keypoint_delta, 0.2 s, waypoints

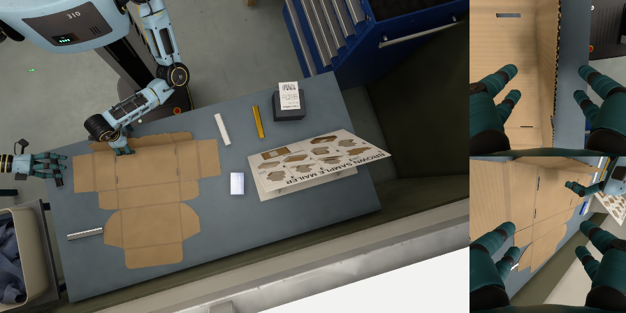R -624 958 84, 79 61 -2, 59 -76 26, 76, tips 18 -46 131, 19 46 131, -19 46 131, -19 -46 131. L -424 1045 194, 0 100 0, -12 0 99, 72, tips 19 44 131, 19 -44 131, -19 -44 131, -19 44 131. Base. Camera 1110, 0 99 13, 100 0 0

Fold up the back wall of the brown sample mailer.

R500500500503497501498504498t500500500i500500500m500500500r500500500 L493501516501499497500500506t500499501i500501500m500500500r500500500 B512501500
